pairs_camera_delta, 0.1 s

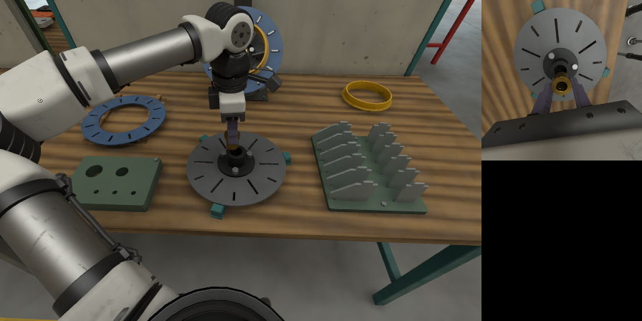R -20 -65 554, 0 68 73, 10 73 -68, 36. Base. Camera 500, 0 -68 -73

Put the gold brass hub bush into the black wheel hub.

position x=+7 y=+6 z=+8 rotation rx=+0.5 ry=+0.3 rz=+0.2 grip=-10
